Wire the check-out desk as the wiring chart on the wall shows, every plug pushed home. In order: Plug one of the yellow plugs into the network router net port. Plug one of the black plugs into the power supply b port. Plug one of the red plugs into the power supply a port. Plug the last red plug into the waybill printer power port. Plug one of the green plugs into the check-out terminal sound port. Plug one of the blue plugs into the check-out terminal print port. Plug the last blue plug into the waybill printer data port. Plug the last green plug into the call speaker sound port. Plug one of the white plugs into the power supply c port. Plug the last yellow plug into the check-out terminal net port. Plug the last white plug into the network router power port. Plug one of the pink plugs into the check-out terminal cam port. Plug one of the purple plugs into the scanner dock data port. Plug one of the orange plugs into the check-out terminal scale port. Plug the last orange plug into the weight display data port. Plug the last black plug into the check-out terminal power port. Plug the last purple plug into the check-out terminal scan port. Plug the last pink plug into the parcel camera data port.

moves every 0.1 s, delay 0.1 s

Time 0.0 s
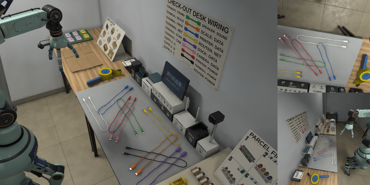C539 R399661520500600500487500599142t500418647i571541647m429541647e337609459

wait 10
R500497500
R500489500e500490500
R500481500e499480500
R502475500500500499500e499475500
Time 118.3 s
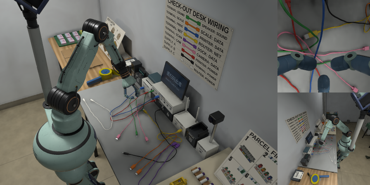C539 R496746542541583463470474408024t500480633i517510632m483510633e447621524

R501504470501519502500
R501505469501519502500
R501507468501519501500
R501511468501518501500
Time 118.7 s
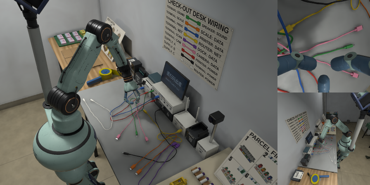C539 R496748529527585454445475421024t500480633i517510632m483510633e452621520

R500514467501518501500
R501517468501517500500
R501520470501516500500
R501522475501513501500
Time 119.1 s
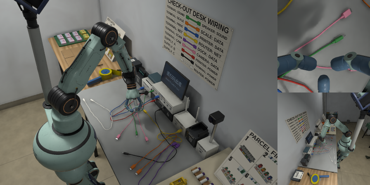C539 R495754514513586451426476438024t500480633i517510632m483510633e460623515

R501522481501510500500
R501520487501506500500
R500515492
R500508497
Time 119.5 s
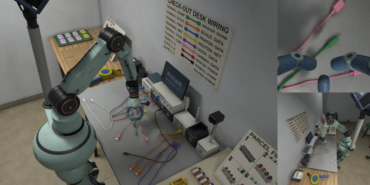C539 R496764505505587450417476450024t500480633i517510632m483510633e467629514

hold
R501500500
hold
R500501498
R500506489499498500500
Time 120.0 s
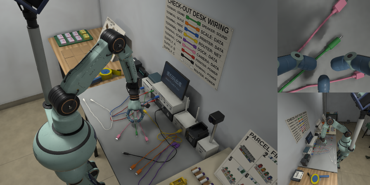C539 R496766504505587451417476450024t500480633i517510632m483510633e469630514

R501512480499496500500
R502517478500497501500
R501518482500498501500
R501515490
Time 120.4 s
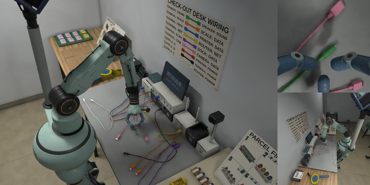C539 R496771497506586450419475447024t500480633i517510632m483510633e472633512

R500512496
R500506499
hold
hold
